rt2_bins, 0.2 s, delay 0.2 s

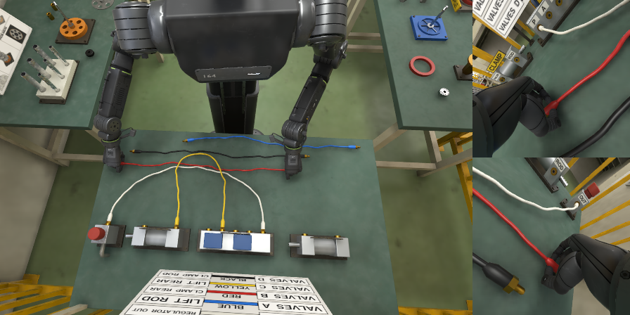R 203 -474 -3, -1 -11 -99, 100 -10 0, 4, tips 15 27 90, 15 49 91, 5 38 53, -8 34 49, -18 34 43. L 271 204 -1, 1 10 -99, -100 8 0, 3, tips 14 -27 90, 15 -49 91, 5 -37 54, -8 -35 48, -18 -34 44. Base. Camera 546 -10 950, -34 1 -94, 5 100 -1

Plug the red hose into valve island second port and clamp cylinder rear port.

0 124 128 141 128 128 128 255 128 128 128 128 128 128 128 128 128 128 129 127 128 128 128 127 127 138 128 128 128 255 128 128 128 128 128 128 128 128 128 128 128 128 128 128 128 128 128 128
